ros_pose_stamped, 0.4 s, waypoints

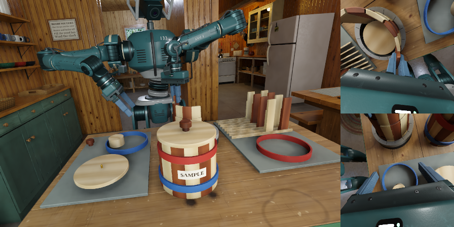R 441 -118 171, 0 55 -84, 100 1 0, 110. L 393 73 175, 0 0 -100, -62 -79 -1, 8. Base. Camera 1155 -17 372, -95 7 -32, 10 99 -8
right_pose: {position: {x: 0.4414, y: -0.1185, z: 0.1709}, orientation: {x: -0.676, y: -0.680, z: -0.200, w: 0.203}}
right_gripper: {position: 0.1100}
left_pose: {position: {x: 0.3932, y: 0.0733, z: 0.1747}, orientation: {x: -0.945, y: 0.327, z: -0.001, w: 0.003}}
left_gripper: {position: 0.0080}
base: {forward: 0.0000, left: 0.0000, turn_left: 0.000}

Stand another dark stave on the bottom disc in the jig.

right_pose: {position: {x: 0.4414, y: -0.1184, z: 0.1709}, orientation: {x: -0.676, y: -0.680, z: -0.200, w: 0.203}}
left_pose: {position: {x: 0.3944, y: 0.0733, z: 0.1641}, orientation: {x: -0.943, y: 0.332, z: 0.001, w: -0.001}}
left_gripper: {position: 0.0000}
base: {forward: 0.0000, left: -0.0002, turn_left: 0.000}
